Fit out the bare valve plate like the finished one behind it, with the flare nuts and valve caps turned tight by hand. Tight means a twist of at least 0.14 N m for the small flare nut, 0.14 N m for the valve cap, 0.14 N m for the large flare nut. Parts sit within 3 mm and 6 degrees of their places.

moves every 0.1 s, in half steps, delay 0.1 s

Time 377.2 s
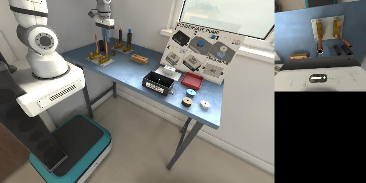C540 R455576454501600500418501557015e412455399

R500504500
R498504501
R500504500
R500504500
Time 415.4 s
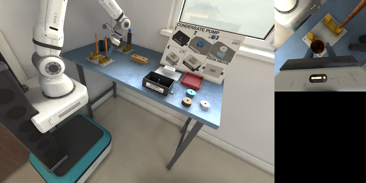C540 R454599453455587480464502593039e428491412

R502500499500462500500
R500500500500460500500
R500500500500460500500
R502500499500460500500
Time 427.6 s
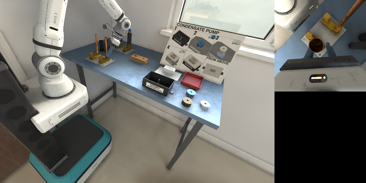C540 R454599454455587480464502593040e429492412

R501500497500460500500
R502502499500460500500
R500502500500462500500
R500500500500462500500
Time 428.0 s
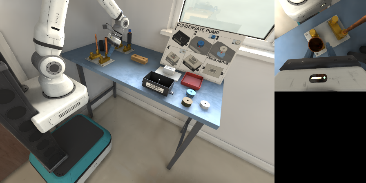C540 R455599454462587469439502579040e428493415

R502500499500460500500
R501500497500460500500
R501500497500460500500
R500498500500460500500
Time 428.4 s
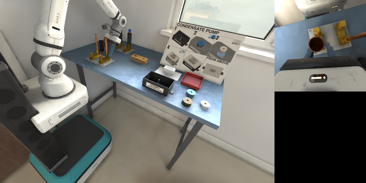C540 R455600453471587460421502562040e426493418

R502498499500460500500
R502500499500460500500
R502500499500462500500
R500500500500462500500
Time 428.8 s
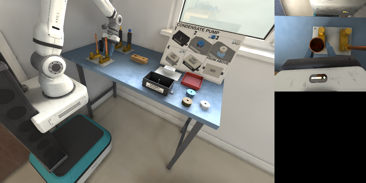C540 R455599453485587453406501534040e423492419

R500500500500460500500
R500498500500460500500
R502498499500462500500
R502498499499476498500
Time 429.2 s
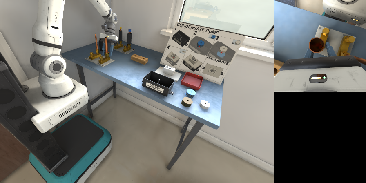C540 R455599453498587451400501506040e420491418

R500500500
hold
hold
R499498498
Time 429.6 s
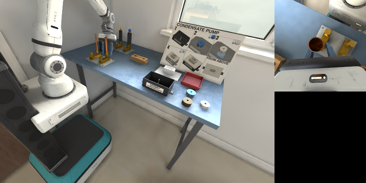C540 R455599453501587450400502502040e419491418

R499496498501500502496
hold
hold
R500500500500500500496
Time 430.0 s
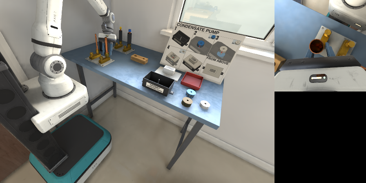C540 R455599453500587450400501502036e419491417

hold
R500500500500500500496
hold
R500500500500500500496
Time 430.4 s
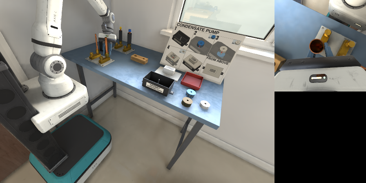C540 R455599453500587450400501502028e419491418

hold
hold
R500500500499500498496
hold
hold
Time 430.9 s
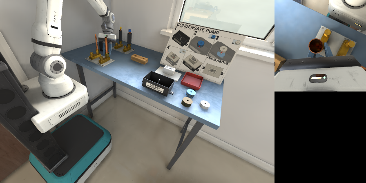C540 R455599453500587450400502502026e419491418

R500500500500502500500
R500500500500516500500
R500500500500532500500
R500502500500540500500
R500502500502540499500
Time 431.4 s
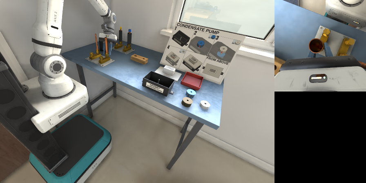C540 R454599453493587451401502517026e421492418

R500502500500538500500
R500502500500540500500
R500502500499540498500
R500500500499540498500
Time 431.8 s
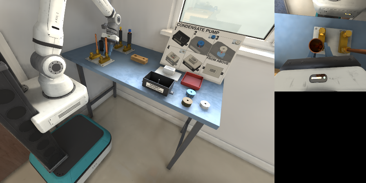C540 R454599453479587455410501544026e425493418

R500502500500540500500
R500502500500540500500
R500500500499540498500
R500502500499540498500
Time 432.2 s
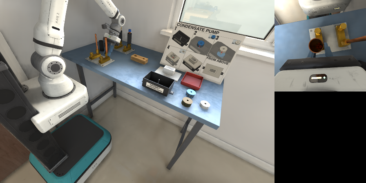C540 R454599453467587462426501567026e427493416

R502502499500540500500
R502500499499540498500
R502502499499540498500
R502502499499538498500
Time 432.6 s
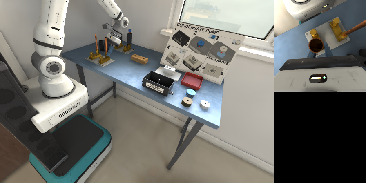C540 R454599454458587473448502585026e429492414

R502502499499540498500
R502500499499540498500
R502502499499540498500
R502502499499538498500
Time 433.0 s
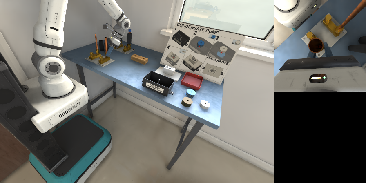C540 R454599454452587486474502597026e429491410

R502502499499540498500
R502502499499540498500
R502502499499540498500
R502500499499540498500
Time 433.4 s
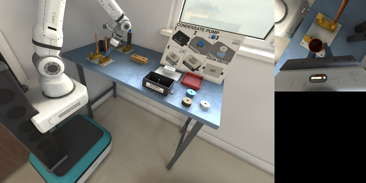C540 R454599454450587500502501600026e427490406

R503502498498540501500
R503502498497540499500
R503502498499538498500
R503502498499538498500
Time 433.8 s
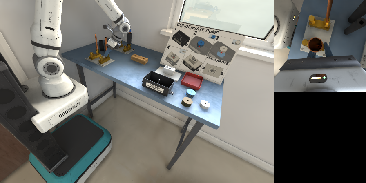C540 R455599454452586516534502594026e425488402

R503502498497540499500
R503502498497540499500
R503500498499540498500
R503502496499540498500
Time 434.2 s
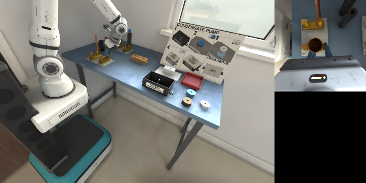C540 R455599454457586527556502583026e421486398

R503502498497540499500
R503502496497540499500
R503502496497540499500
R503502496497540499500
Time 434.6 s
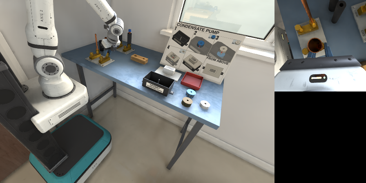C540 R455599454468586539579502561026e416485394

R503502496497540499500
R503502496497540499500
R503502496497540499500
R503502496498540501500
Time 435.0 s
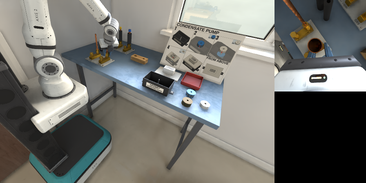C540 R456599454479587545592502539026e410484390

R503502496498540501500
R503502496497540499500
R503502496497540499500
R503502496498536501500
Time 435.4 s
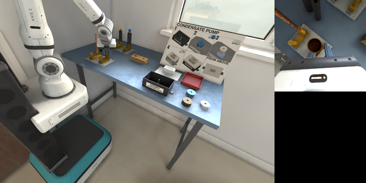C540 R456599454492587549599502512026e404483387

R500502496498524501500
R500502496
hold
hold
